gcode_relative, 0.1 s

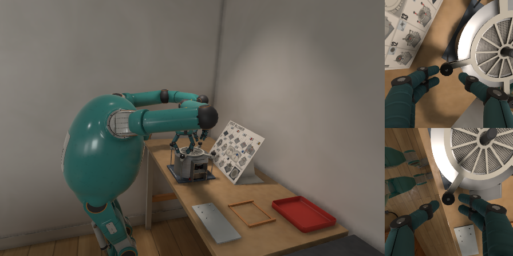R 334 -129 182, 1 0 -100, 98 -21 1, 33, tips 0 -26 145, 12 25 146, -12 24 147. L 514 51 183, 1 -1 -100, -91 -41 -1, 33, tips 0 26 145, 12 -25 146, -12 -25 146. Base. Camera -112 -1209 615, 40 88 -25, 92 -39 8

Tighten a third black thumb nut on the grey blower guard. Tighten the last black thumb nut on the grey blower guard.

T1 G91 G1 X5.9 Y0.0 Z4.2 A0.0 B0.0 C8.2 S32.9
T2 G91 G1 X-6.2 Y0.2 Z4.2 A0.0 B0.0 C8.6 S34.0
